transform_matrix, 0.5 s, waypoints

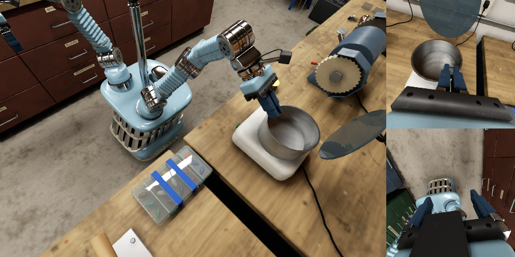R 425 -202 961, 0 0 -100, 0 -100 0, 94. L 28 734 1103, -7 81 -59, 100 9 0, 10. Camera 451 767 1533, -42 -30 -86, -70 71 10
right matrix: 1.000 0.000 0.000 0.425 0.000 -1.000 -0.001 -0.202 0.000 0.001 -1.000 0.961; gripper: 0.094
left matrix: -0.054 0.996 -0.074 0.028 0.583 0.092 0.808 0.734 0.811 0.001 -0.585 1.103; gripper: 0.010

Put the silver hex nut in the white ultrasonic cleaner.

right matrix: 1.000 0.000 -0.001 0.425 0.000 -1.000 0.000 -0.202 -0.001 0.000 -1.000 0.962
left matrix: -0.128 0.973 -0.191 -0.012 0.553 0.230 0.801 0.787 0.823 -0.003 -0.568 1.058; gripper: 0.000
